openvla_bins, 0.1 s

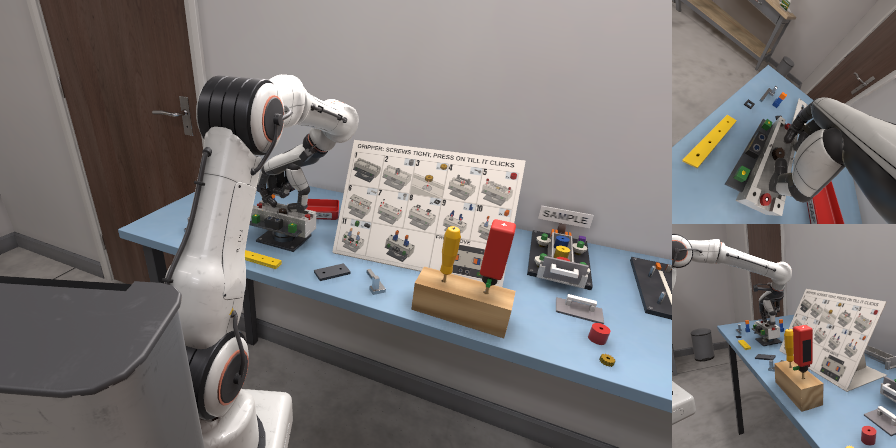R -142 -39 1122, -6 88 48, -89 -26 37, 18, tips 24 39 154, 25 94 157, 9 62 106, -14 57 94, -30 55 84. Base. Camera 1391, 2 -89 -46

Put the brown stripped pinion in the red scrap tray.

128 131 129 129 128 128 33 128 128 128 128 128 128 128 128 128 128 128 128 128 128 128 128 128 128
